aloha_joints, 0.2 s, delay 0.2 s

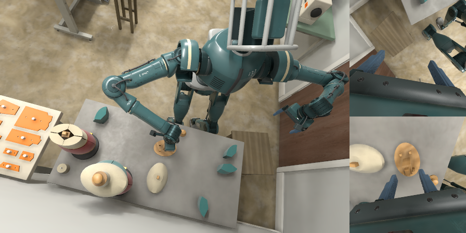R joints 87 66 -107 125 -102 75 -29, 352 -264 872, 0 0 -100, -100 1 0, 52. L joints 67 84 -46 138 104 -105 2, 280 310 1043, 0 0 -100, -80 -59 0, 106. Torso joints 398. Base. Camera 552 -374 1835, -34 15 -93, 3 99 15
[1.165, 1.460, -0.809, 2.408, 1.812, -1.840, 0.030, 0.96, 1.525, 1.157, -1.862, 2.179, -1.784, 1.308, -0.512, 0.47, 0.398, 0.000, 0.000, 0.000]

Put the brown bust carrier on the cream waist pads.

[1.165, 1.460, -0.809, 2.408, 1.812, -1.840, 0.030, 0.96, 1.429, 1.113, -1.896, 2.112, -1.873, 1.221, -0.501, 0.47, 0.398, 0.000, 0.000, 0.000]
